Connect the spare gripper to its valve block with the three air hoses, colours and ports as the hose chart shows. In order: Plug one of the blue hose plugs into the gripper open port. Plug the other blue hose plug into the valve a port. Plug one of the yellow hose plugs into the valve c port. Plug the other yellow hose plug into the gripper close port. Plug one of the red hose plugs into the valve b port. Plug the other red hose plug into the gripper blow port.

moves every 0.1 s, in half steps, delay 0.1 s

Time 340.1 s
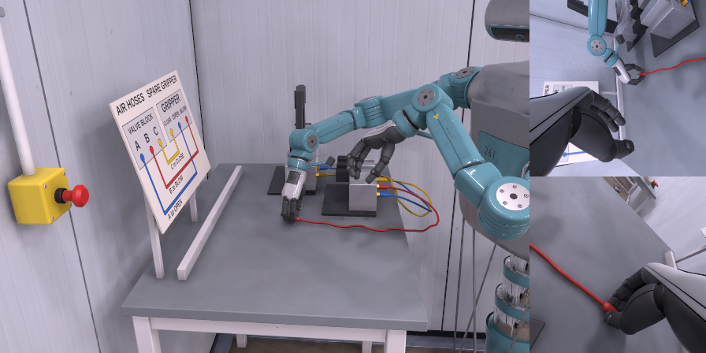C521 R513653571498599515455512412010t515535624i521558625m504560625e580593628 L552602514454582466560500420026t515474625i521432625m504433625e607597452

R520442505501500506500
R533420506501500510500
R547404510502500512500
R557392513502500514500
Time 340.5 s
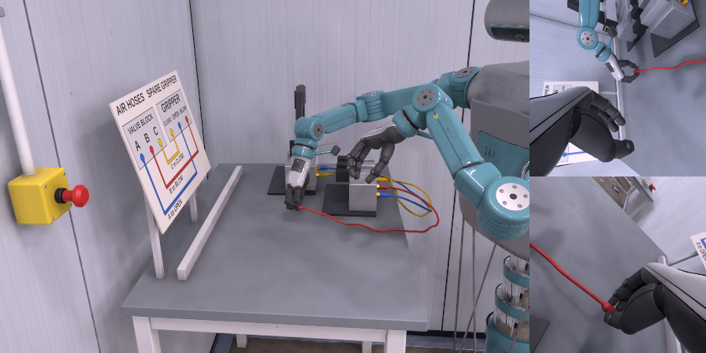C521 R517642572494599515454511412010t516535624i521559625m504559625e582589634 L552602514454582466560500420026t515474625i521432625m504433625e607597452

R565390514502500516500
R567388515502500518500
R567390515502500518500t501514496
R566390517502500516500
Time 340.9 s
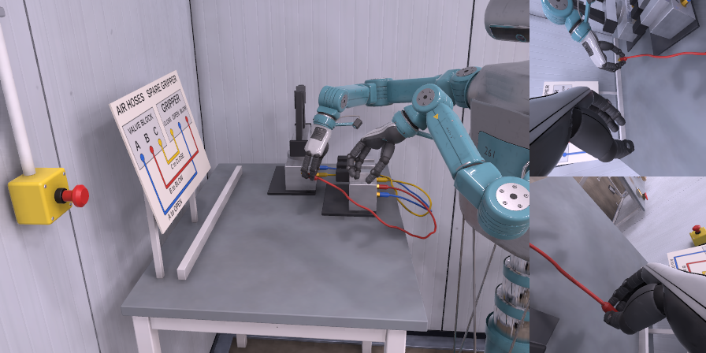C521 R529620575481597517453506412010t516535624i521559625m504559625e590580646 L552602514454582466560500420026t515474625i521432625m504433625e607597452

R568392519502500516500
R571404527502496514500
R572420539502490512500
R575446558501482508500
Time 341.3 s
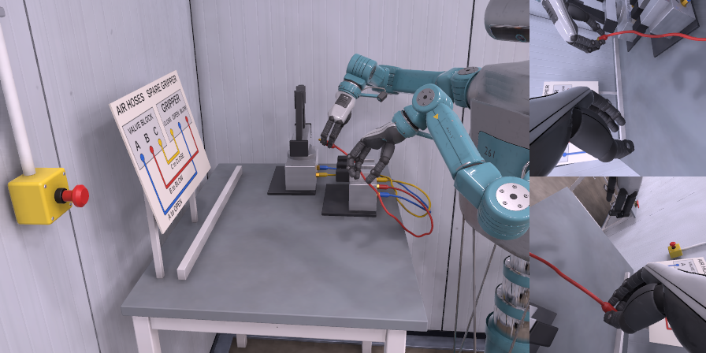C521 R543598579469593518453501412009t516535624i521559625m504559625e599572654 L552602514454582466560500420026t515474625i521432625m504433625e607597452

R577470576501476504500
R579490591500472502500e663468551
R578504599500470500500
R567516603498474500500
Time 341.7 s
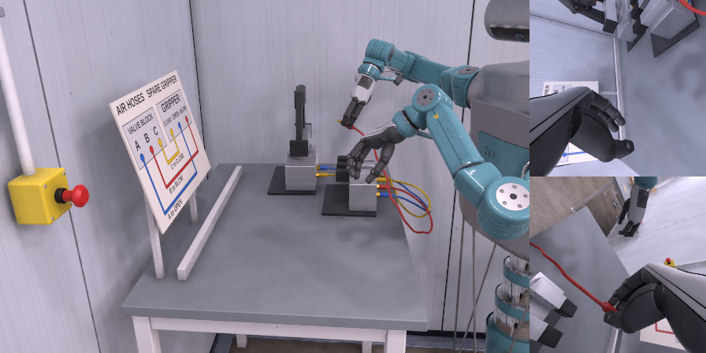C521 R558591593462591514467500406009t516535624i521559625m504559625e624564665 L552602514454582466560500420026t515474625i521432625m504433625e607597452

R553526608500482500500
R534538609500494498500
R520550611500502498500
R508558612500508498500t500513495i500490496
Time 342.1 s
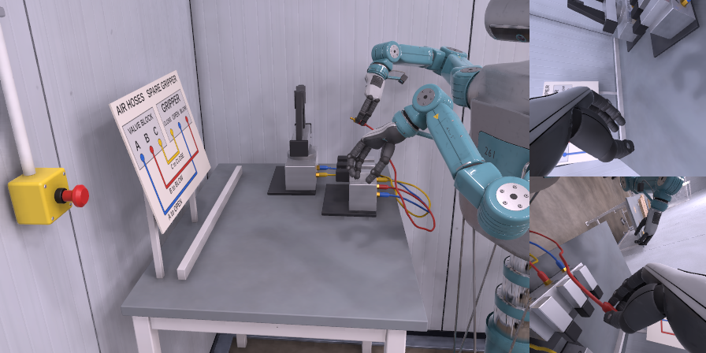C521 R570596615460591508480500402009t516535624i521559625m504559625e654563665 L552602514454582466560500420026t515474625i521432625m504433625e607597452

R500560613500512498500e535520492
R492560608502510500500
R485560597503506506500
R473560583504496515500
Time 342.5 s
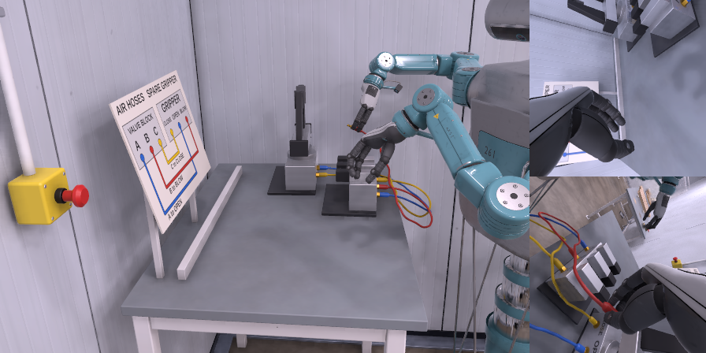C521 R570608638461591510474499404009t516534624i521558625m504559625e662567664 L552602514454582466560500420026t515474625i521432625m504433625e607597452

R463554570505488521500
R457546551507484525500
R459538537507484525500
R469526522508486519500
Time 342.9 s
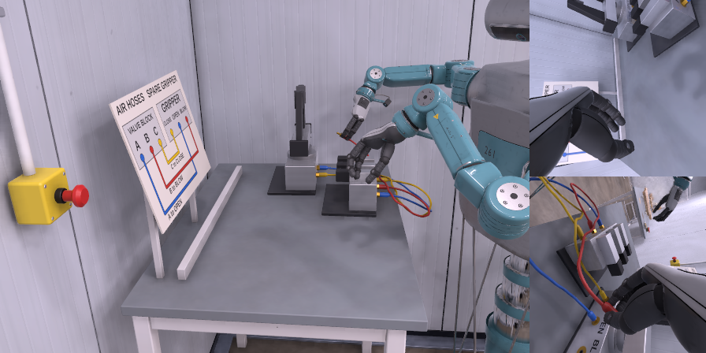C521 R563619652448585509480498402010t516534624i521558625m504559625e659574664 L552602514454582466560500420026t515474625i521432625m504433625e607597452

R480516514504490513500
hold
R498502502502500502500
hold
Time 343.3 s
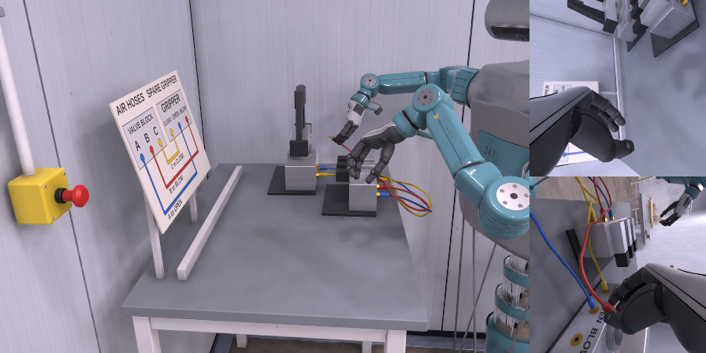C521 R558623656439579507487500401010t516534624i521558625m504559625e656577665 L552602514454582466560500420026t515474625i521432625m504433625e607597452

hold
hold
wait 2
R498506504499500494500
R495512505498498486500
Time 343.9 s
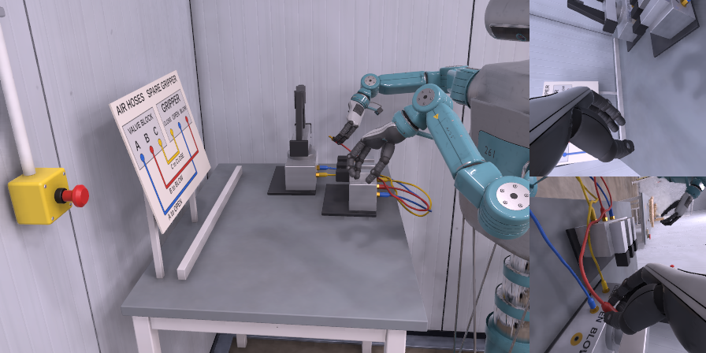C521 R558623656439579508487500401010t516534624i521558625m504559625e656577665 L552602514454582466560500420026t515474625i521432625m504433625e607597452

R491524509497498475500
R486536514496498465500
R482544518495498457500
R482546518496496453500
